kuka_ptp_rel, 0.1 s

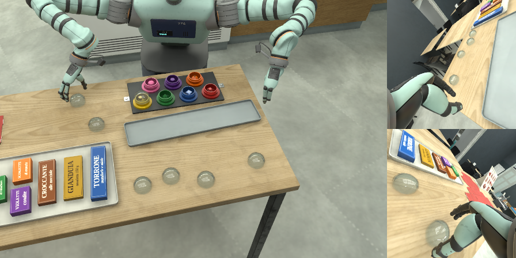R joints 131 102 -104 131 -144 100 -113, 518 -349 849, 0 0 -100, 77 -64 0, 72, tips 13 -3 104, 18 82 105, 4 82 106. L joints 135 100 -100 105 118 -69 38, 596 338 933, 0 0 -100, -97 26 0, 8, tips 13 -25 105, 13 -54 106, 5 -37 62. Torso joints 73. Base. Camera 1514 69 1822, -65 2 -76, -1 100 3

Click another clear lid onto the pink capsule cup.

R: PTP_REL {A1 -1.22, A2 -0.29, A3 -0.35, A4 0.20, A5 -0.74, A6 -1.08, A7 1.43}
R: GRIP(72.3)
L: GRIP(8.5)
